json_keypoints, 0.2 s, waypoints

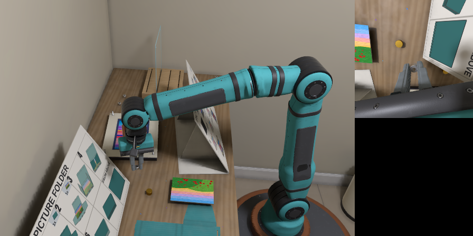R 391 529 105, -3 3 -100, 43 90 1, 15. Base. Camera -342 1015 1001, 58 -53 -61, -65 -76 4
{"arm": {"points": [394.8, 525.8, 224.9, 383.6, 513.3, 104.9, 398.5, 544.8, 105.2]}, "base": [0.0, 0.0, 0.000]}

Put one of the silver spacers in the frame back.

{"arm": {"points": [474.0, 516.1, 240.4, 465.2, 511.7, 120.4, 475.4, 529.4, 120.7]}, "base": [0.1, -0.2, 0.000]}
